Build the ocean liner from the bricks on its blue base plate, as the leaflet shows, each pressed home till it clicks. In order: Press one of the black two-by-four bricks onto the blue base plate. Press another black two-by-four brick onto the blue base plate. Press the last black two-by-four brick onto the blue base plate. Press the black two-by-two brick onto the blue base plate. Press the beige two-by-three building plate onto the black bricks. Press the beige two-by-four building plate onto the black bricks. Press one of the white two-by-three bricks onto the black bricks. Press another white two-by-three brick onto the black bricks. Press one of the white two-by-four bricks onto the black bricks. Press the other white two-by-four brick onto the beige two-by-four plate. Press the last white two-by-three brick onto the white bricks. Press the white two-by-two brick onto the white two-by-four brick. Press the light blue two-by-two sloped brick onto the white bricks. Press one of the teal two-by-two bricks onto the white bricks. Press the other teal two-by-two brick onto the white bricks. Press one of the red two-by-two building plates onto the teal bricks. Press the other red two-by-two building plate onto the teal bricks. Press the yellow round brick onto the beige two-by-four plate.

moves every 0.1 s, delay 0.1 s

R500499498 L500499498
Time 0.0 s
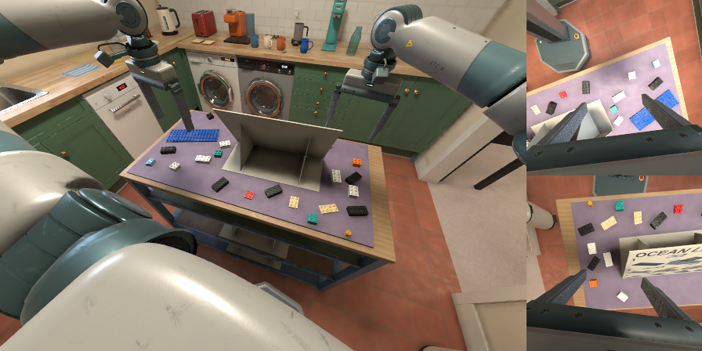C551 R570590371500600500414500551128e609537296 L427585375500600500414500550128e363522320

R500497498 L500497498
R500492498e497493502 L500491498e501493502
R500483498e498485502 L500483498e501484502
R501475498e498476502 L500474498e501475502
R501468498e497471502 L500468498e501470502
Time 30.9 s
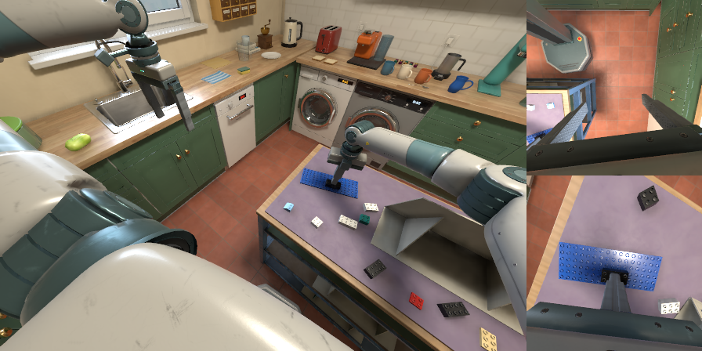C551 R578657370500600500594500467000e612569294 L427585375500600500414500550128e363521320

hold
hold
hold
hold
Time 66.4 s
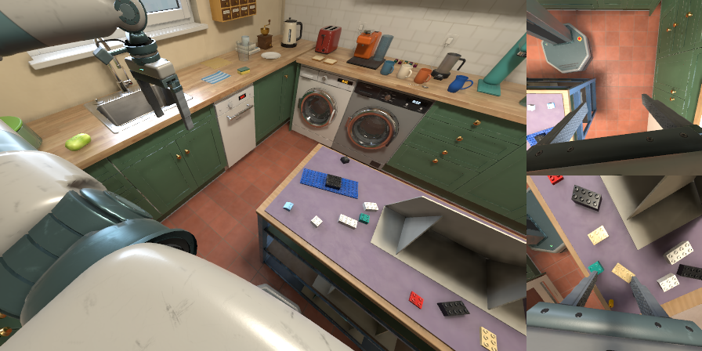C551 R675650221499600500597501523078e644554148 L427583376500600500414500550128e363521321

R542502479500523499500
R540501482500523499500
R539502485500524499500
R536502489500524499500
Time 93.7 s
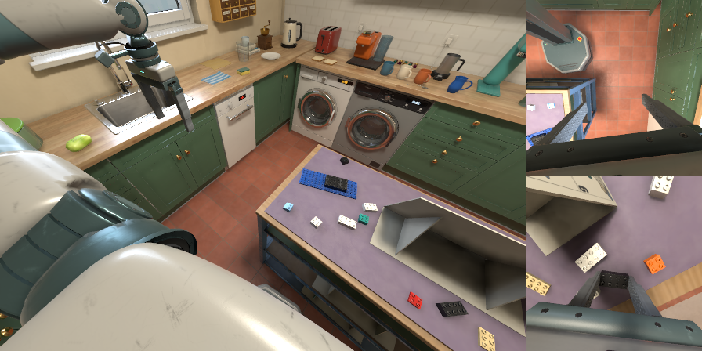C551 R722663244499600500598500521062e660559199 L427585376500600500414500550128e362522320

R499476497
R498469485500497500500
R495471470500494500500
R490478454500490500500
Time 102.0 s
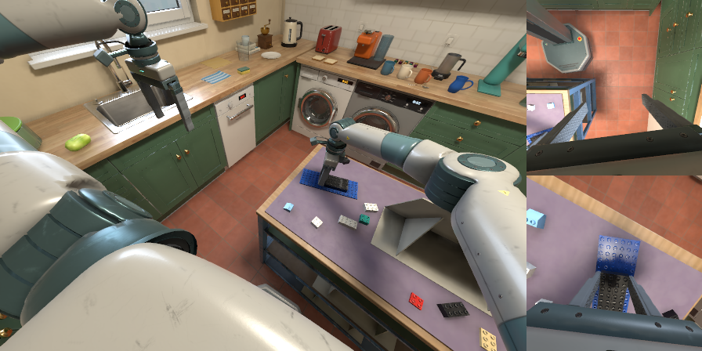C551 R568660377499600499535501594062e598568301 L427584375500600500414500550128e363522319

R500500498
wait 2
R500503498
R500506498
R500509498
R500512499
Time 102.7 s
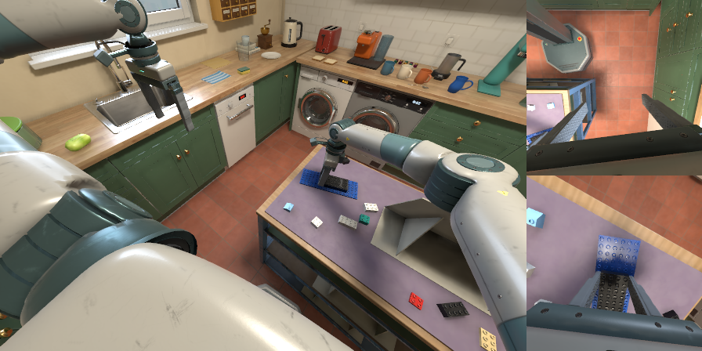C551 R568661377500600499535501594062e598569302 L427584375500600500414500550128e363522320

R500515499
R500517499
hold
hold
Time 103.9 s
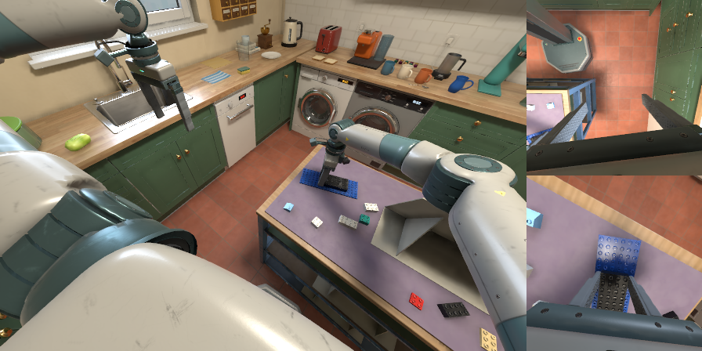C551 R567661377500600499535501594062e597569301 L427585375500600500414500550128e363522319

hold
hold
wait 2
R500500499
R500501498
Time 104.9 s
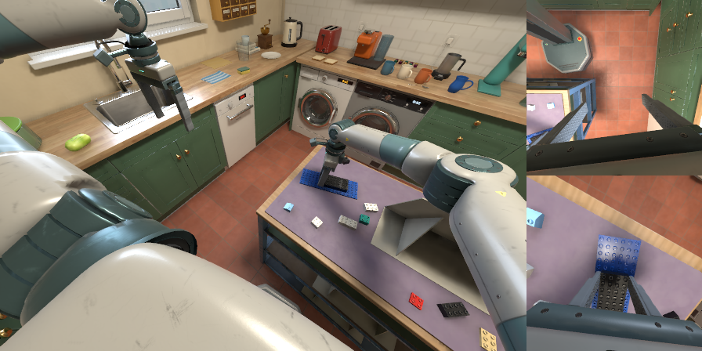C551 R567661377500600499535501594062e598569301 L427584375500600500414500550128e363522319

R500499499500500500512
hold
hold
R501498498
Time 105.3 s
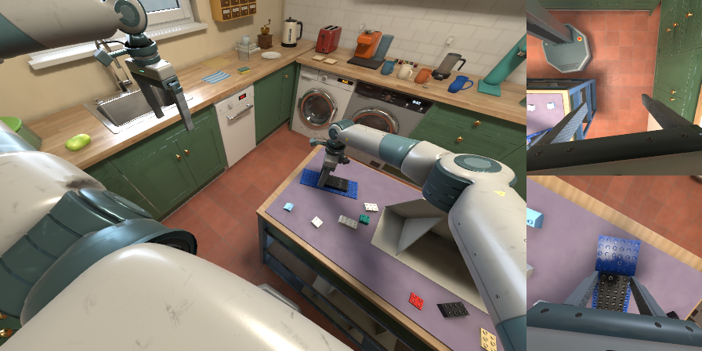C551 R567661377500600499535501594074e597569301 L427584375500600500414500550128e363522319

R501496498
R501491498
R500479498
R500468499
R500471499
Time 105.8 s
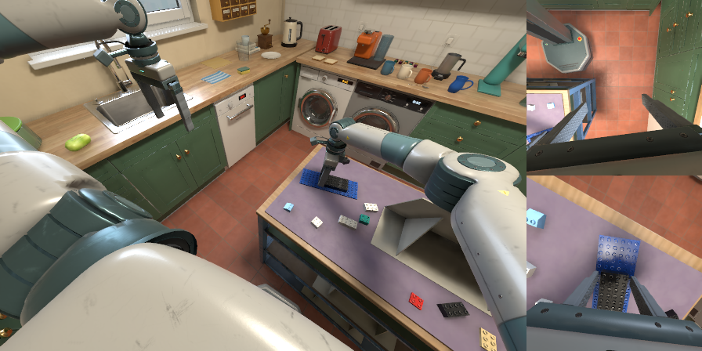C551 R567659377500600499535501594074e598568301 L427584375500600500414500550128e363522319

hold
R501495498
hold
hold
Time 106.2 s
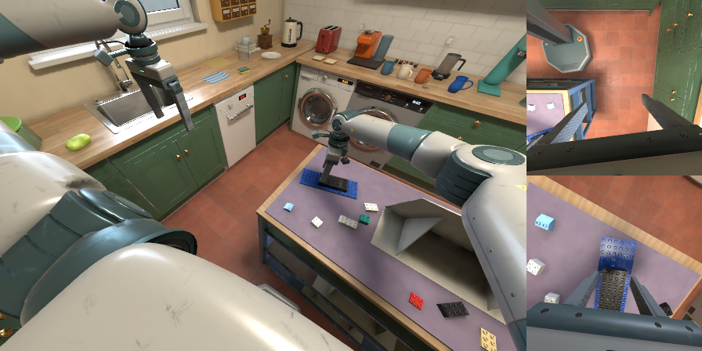C551 R567652377500600499535501594074e600563301 L427584375500600500414500550128e363522320

R498497487501500500472e507494498
R496494474
R493490459
R492490448
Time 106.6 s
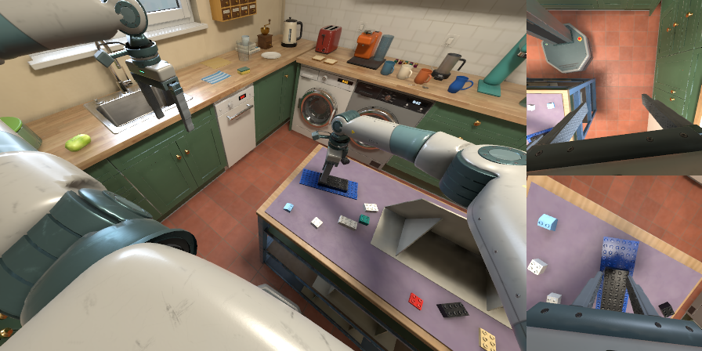C551 R567652374500600499535501594046e603562300 L427585375500600500414500550128e363522319

R494491442500499500500
R497494438
R499496436499498500500
R500497435499498501500
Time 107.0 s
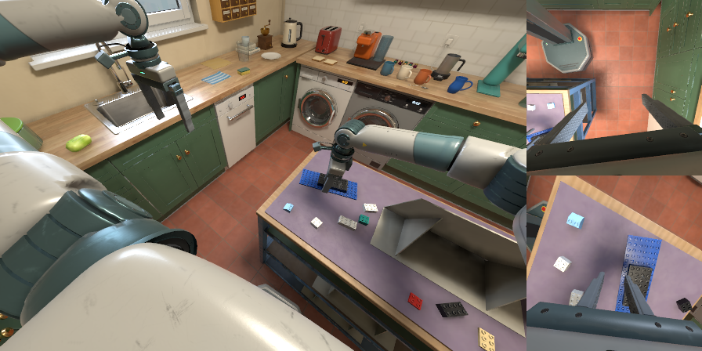C551 R565650357500600501534499594046e616557292 L427585375500600500414500550128e363522320

R500497435499498501500
R501497435499498501500
R501498434499498500500
R503499434499497500500e524496475
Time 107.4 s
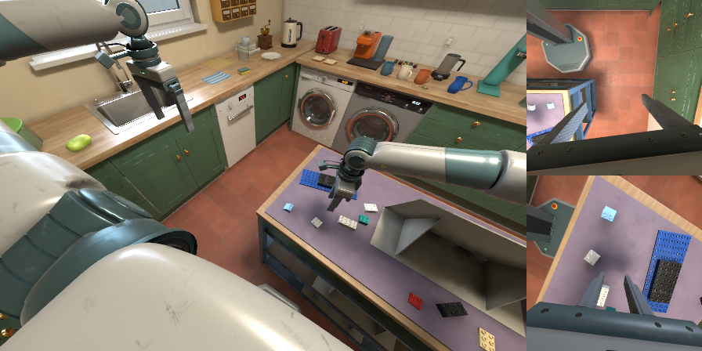C551 R565649335500600501532499595046e628555283 L427585375500600500414500550128e363523320

R511500437499496500500
R520501441499496500500
R528503443499495500500
R532504444499495500500e532497456
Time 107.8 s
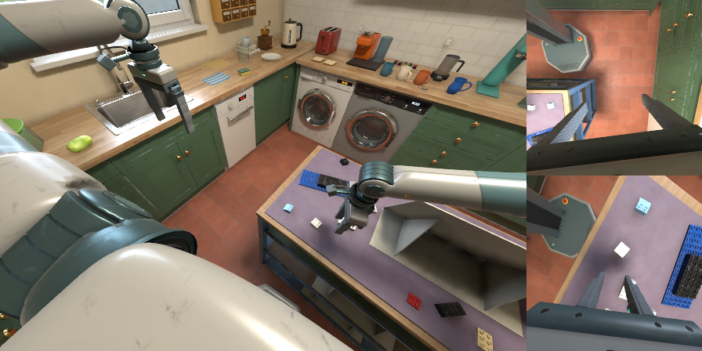C551 R568650314500600501528499596046e637555273 L427587375500600500414500550128e363523320

R532503445499494500500
R533504446499494500500
R536503450499494500500
R542503454499494500500
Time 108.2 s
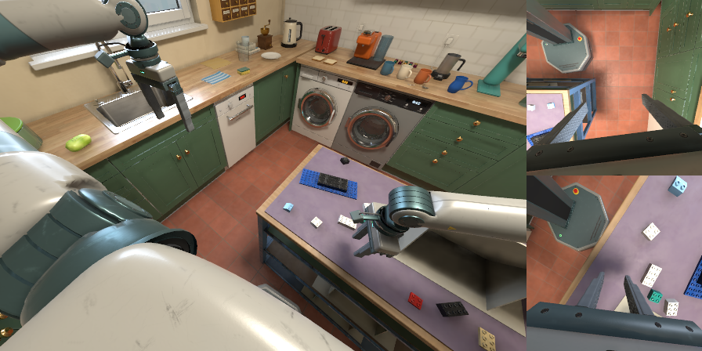C551 R578650296500600501521499598046e648553257 L427585375500600500414500550128e362522320

R547503458499494500500e525494436
R550501460499494500500
R550501460500494500500
R549501460500494500500
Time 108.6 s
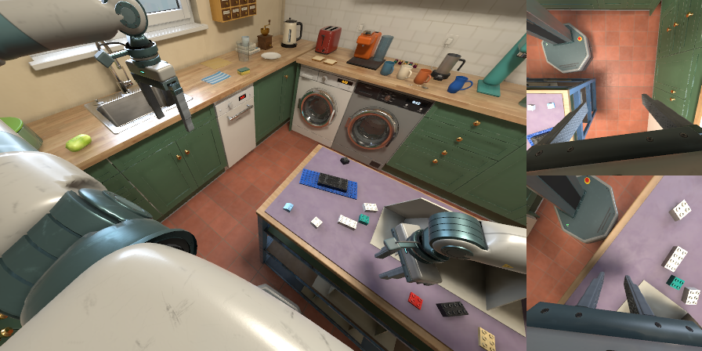C551 R594651282500600500514500599046e657552235 L427585376500600500414500550128e362522320

R549501461500494500500e509494428
R549501463499493499500
R552502468499493499500e502503433
R555503473500492499500
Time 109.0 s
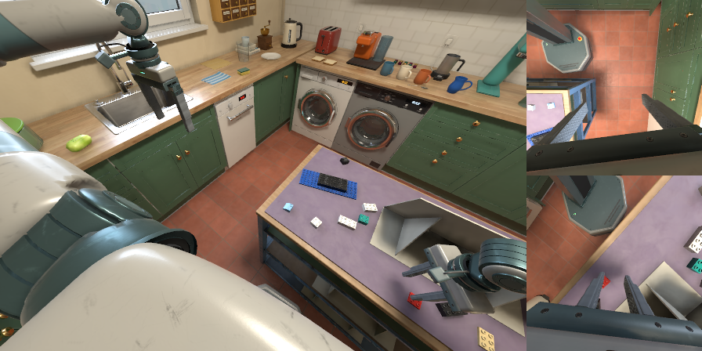C551 R610652269499600500507500600046e661550210 L427585376500600500414500550128e362523320

R559503477500492500500
R558502479500491500500
R548502483500492499500
R535502487500494499500
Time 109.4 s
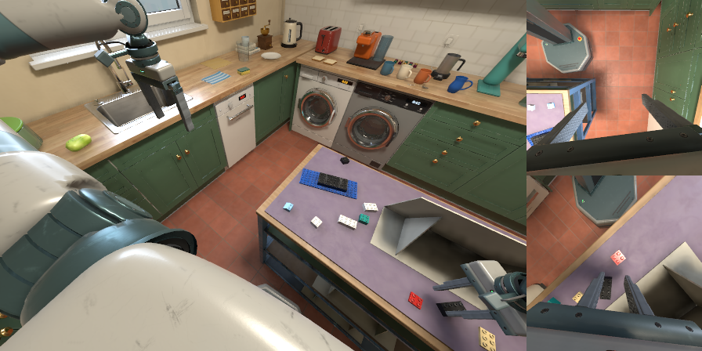C551 R630652261499600500497500600046e660551188 L427585376500600500414500550128e362522321

R520501493
R509500496
hold
R500499499
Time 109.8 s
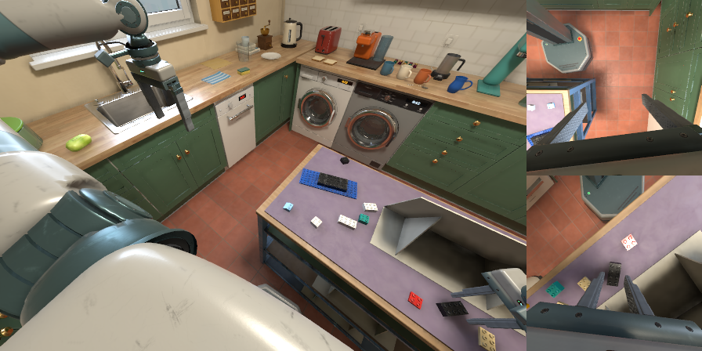C551 R639653258499600500492500600046e658552182 L427585376500600500414500550128e362522321

hold
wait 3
R499500500
hold
R499500500
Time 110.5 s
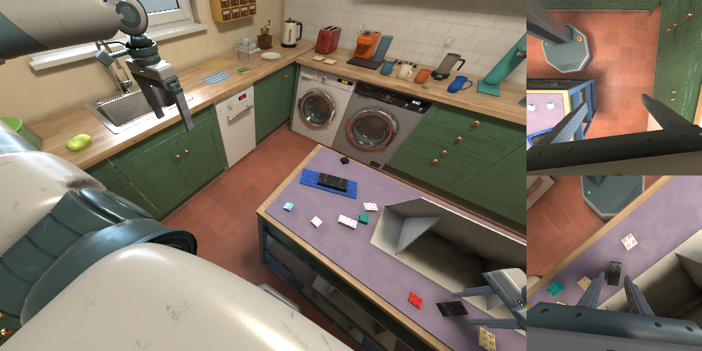C551 R639653258500600500492500600046e658552182 L427585376500600500414500550128e362522321

hold
hold
R500505499
R500511498
R501518498
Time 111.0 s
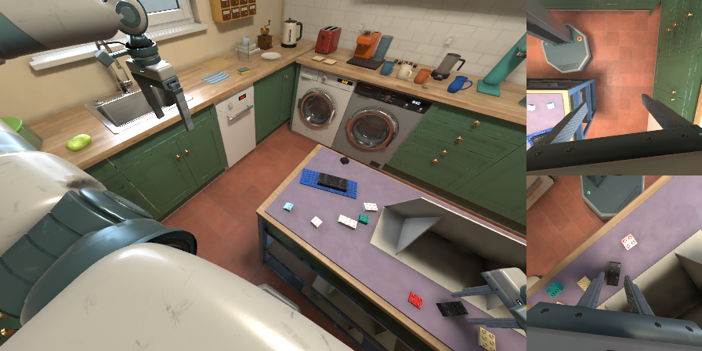C551 R639653258500600500492500600046e659552182 L427585376500600500414500550128e362522321

R501521498e502503511
R501520499
R500516499
R499511499
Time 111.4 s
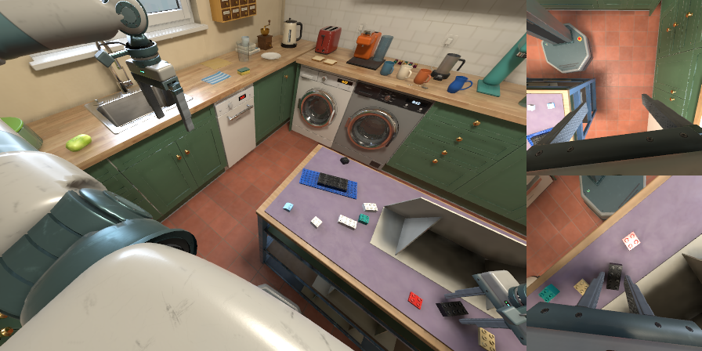C551 R639660258500600500492500600046e659553185 L427585376500600500414500550128e362522321

R499506499
hold
hold
hold
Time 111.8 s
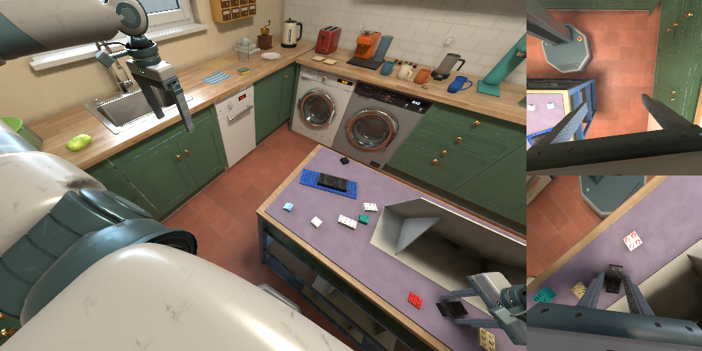C551 R639663258500600500492500600046e659554186 L427585376500600500414500550128e362522321

R500500499500500500460
R500500499500500500460
R500500499500500500460
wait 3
R498488499
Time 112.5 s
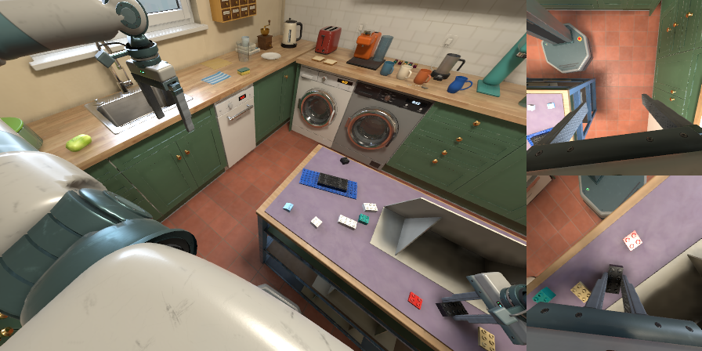C551 R639663258500600500492500600030e659554186 L427585376500600500414500550128e362522321

R495477499
R484469504500502500500
R471472509500504500500
R458479515500506500500
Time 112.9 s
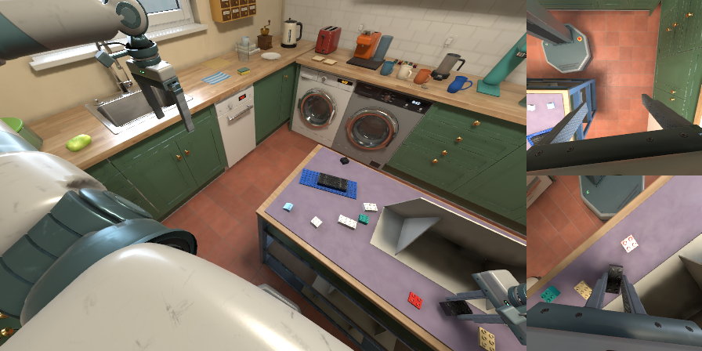C551 R636657259500600500493500600030e659553185 L427585376500600500414500550128e362522321

R450487518499508500500e506497542
R445492521500509500500
R444494523500509501500
R444495527500508501500e501501566
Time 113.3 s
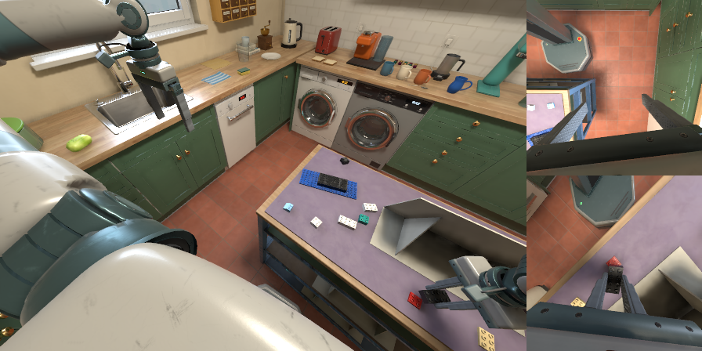C551 R620652265501600500503500600030e661552196 L427585376500600500414500550128e362522321

R446496532500507501500
R447497537500506500500
R448499539501506500500
R449499539501506501500e483507574
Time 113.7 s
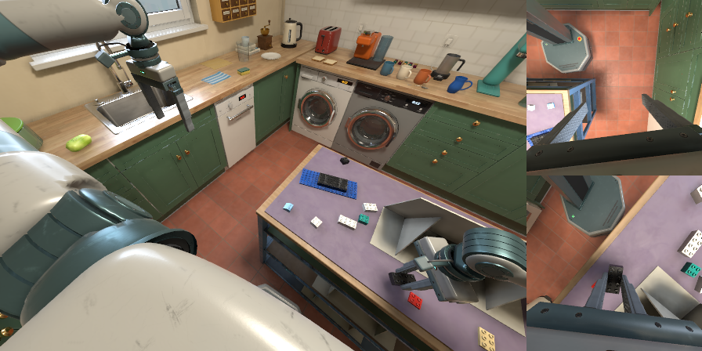C551 R601651276500600499511501599030e660553220 L427585376500600500414500550128e362522320

R451499538501506501500
R454498538501506501500
R457499540500506500500
R460497544500505500500e472503560
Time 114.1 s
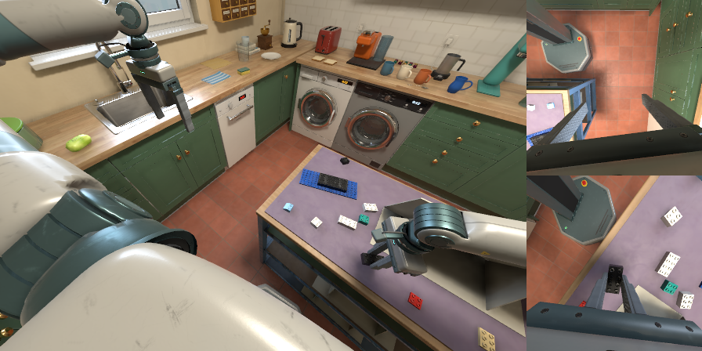C551 R585651289500600500518500598030e654556244 L427585376500600500414500550128e362522320

R463497548500505500500
R466496551501504501500
R467496553501504501500
R468496553501504500500e466502545
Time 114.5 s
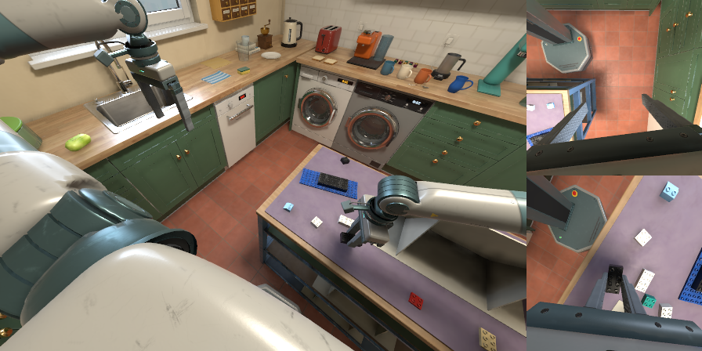C551 R572649306500600499524501597030e644556264 L427585376500600500414500550128e363522320

R469496553501504500500
R476496554501504500500
R483498556
R488498558501503500500
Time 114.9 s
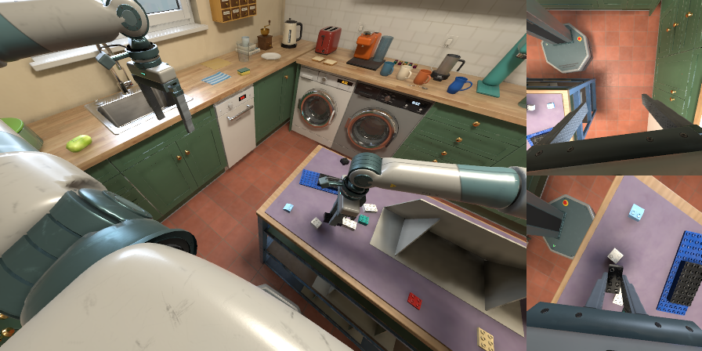C551 R563650325500600499528501596030e632558279 L427586375500600500414500550128e363523320

R490498560
R490498560502503500500
R490498561
R490499561502502500500
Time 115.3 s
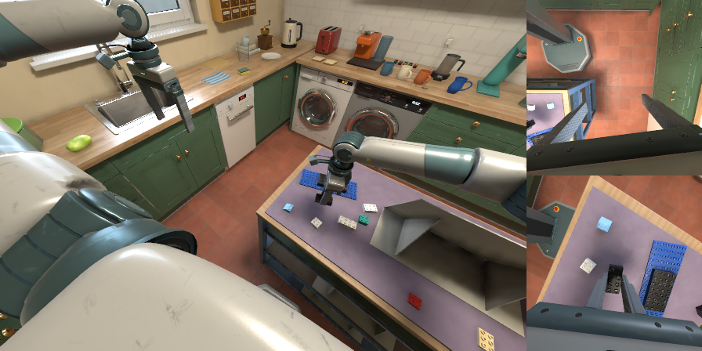C551 R559650345500600499531501595030e620560289 L427586375500600500414500550128e363523320

R490499561501502500500
R493501561501502500500
R496504560
R500510555
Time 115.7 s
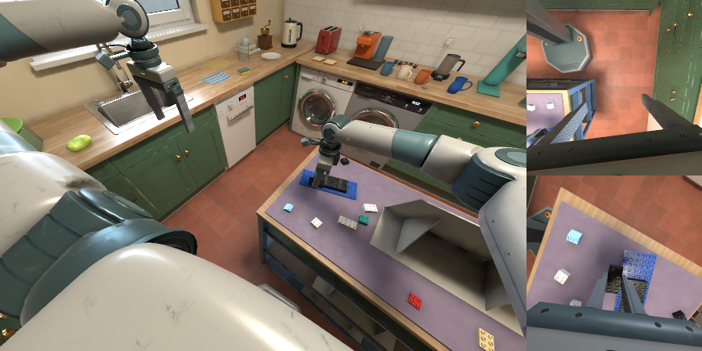C551 R555650366499600498534502594030e606562298 L427586375500600500414500550128e363523320

R502517548
R503522531
R503524514
R504517503502500499500
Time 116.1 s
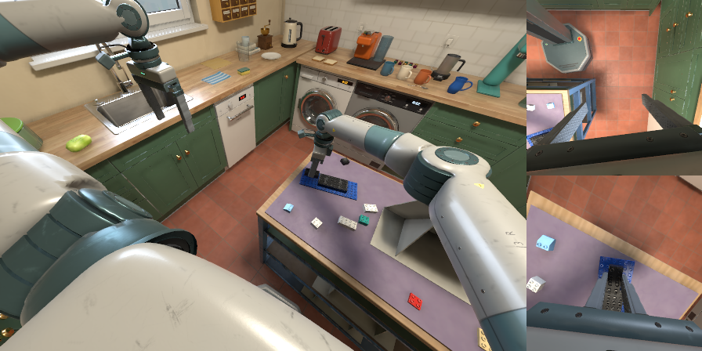C551 R555656382499600498534502594030e589568305 L427586375500600500414500550128e363523319

hold
hold
hold
R500499498
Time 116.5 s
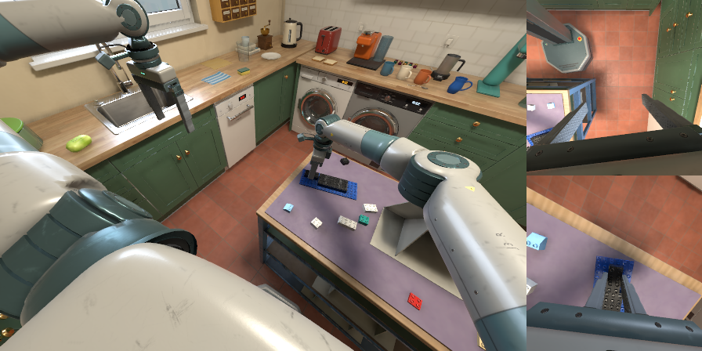C551 R556659382499600500534500594030e587571305 L427586375500600500414500550128e363523320

hold
hold
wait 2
R501498498
R501498497
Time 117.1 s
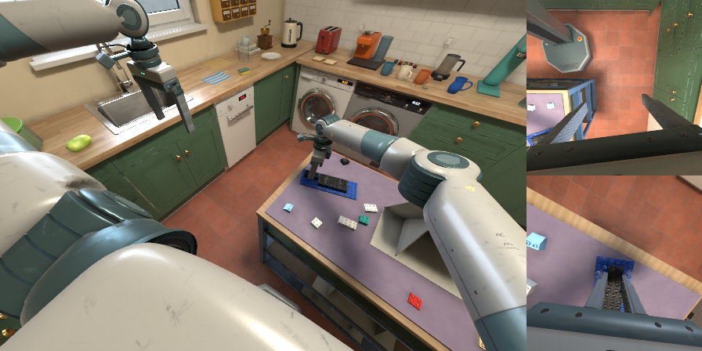C551 R556660382500600500534500594030e587571305 L427586375500600500414500550128e363523320

hold
hold
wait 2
R501500497
R502501496
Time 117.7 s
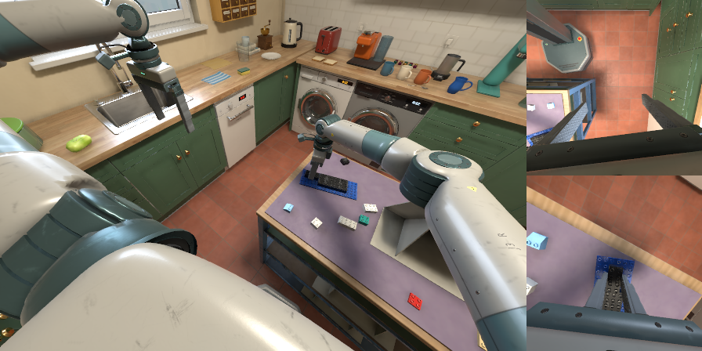C551 R556659382500600500534500594030e588570305 L427586375500600500414500550128e363523320

R502502496
R501502497
hold
R500501498
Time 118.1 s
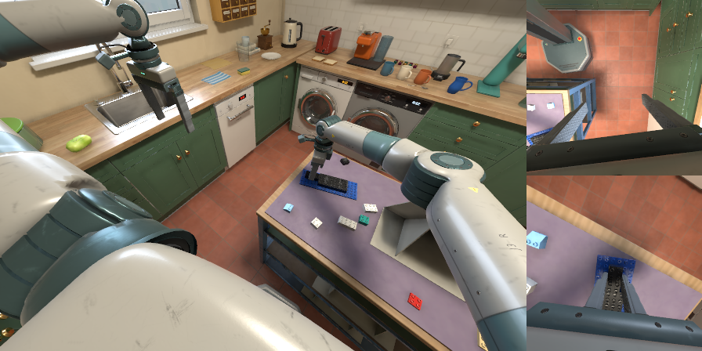C551 R557660381499600500534500594030e589571305 L427586375500600500414500550128e363523320

hold
hold
hold
R500500498
R500501497
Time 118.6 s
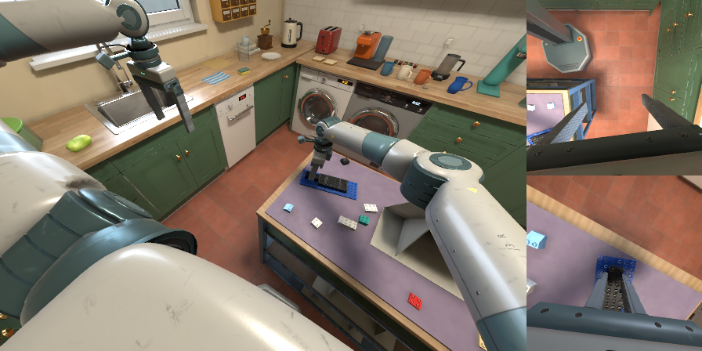C551 R557661381500600500534500594030e588571305 L427586375500600500414500550128e363523320

R500502497
R501503498
R501502498
hold
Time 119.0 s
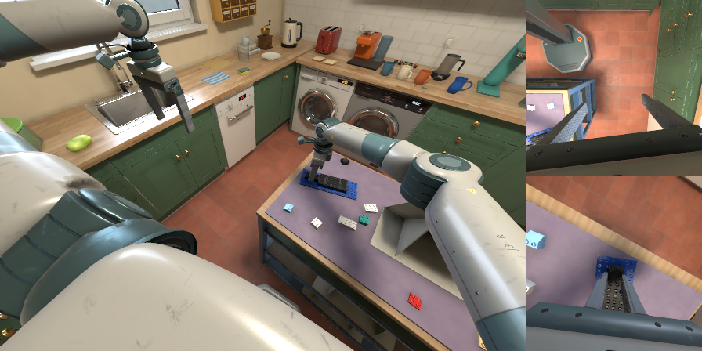C551 R557662381500600500534500594030e588572305 L427586375500600500414500550128e363523320

hold
R500504498
R500507499
R500510499
R500513499
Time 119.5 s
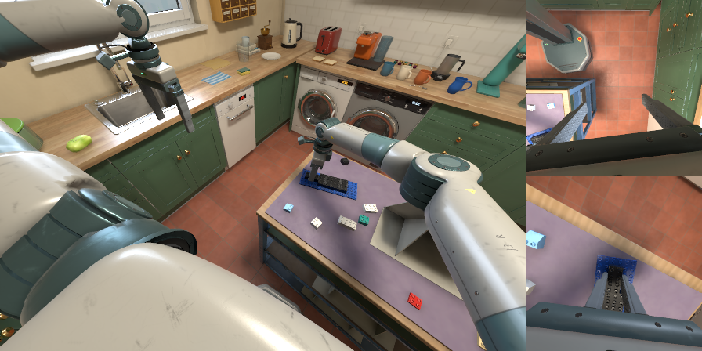C551 R557662381500600500534500594030e588572305 L427586375500600500414500550128e363523320

R500516499
R500519499
hold
hold
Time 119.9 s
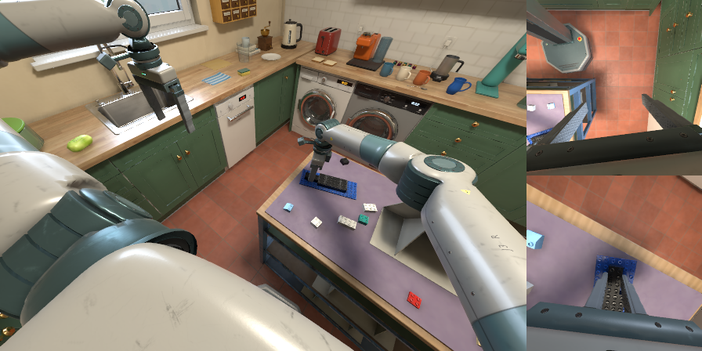C551 R557663382500600500534500594031e587573306 L427586376500600500414500550128e363523321

hold
R500510498
R500506498
R500501498
